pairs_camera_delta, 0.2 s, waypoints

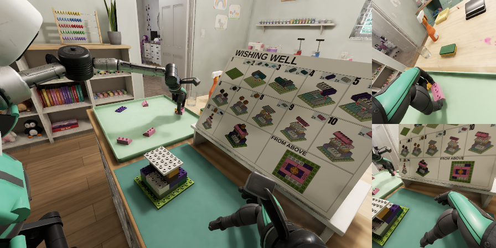R 97 181 364, -51 37 77, 71 -31 63, 96, tips 15 -12 123, 21 106 124, 4 106 125, -13 107 122, -28 104 102. L -25 -76 847, -4 87 48, -26 46 -85, 27, tips 15 -18 124, 15 -75 125, 6 -45 63, -10 -42 56, -22 -42 51. Camera 393, 4 -88 -48

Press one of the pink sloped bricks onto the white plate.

R: position x=+0 y=+0 z=+0 rotation rx=-0.4 ry=+0.2 rz=-0.6 | L: position x=-10 y=-4 z=-14 rotation rx=+0.0 ry=+0.2 rz=+0.1 grip=-16 thumb thumb_x=+1 thumb_y=-15 thumb_z=-3 index index_x=+2 index_y=+14 index_z=-3 middle middle_x=+0 middle_y=+1 middle_z=+0 ring ring_x=+0 ring_y=+1 ring_z=+1 little little_x=+1 little_y=+1 little_z=+1
